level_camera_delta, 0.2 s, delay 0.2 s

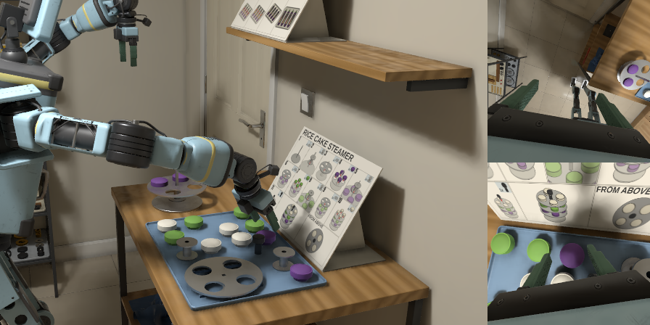R 76 658 1457, 37 87 33, 66 1 -75, 69. L -409 321 2088, 0 100 0, 48 0 -88, 110. Base. Camera 725, 1 32 95, 100 -2 0

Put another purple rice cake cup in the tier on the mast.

R502502499500500500500 L500500500 B500500500
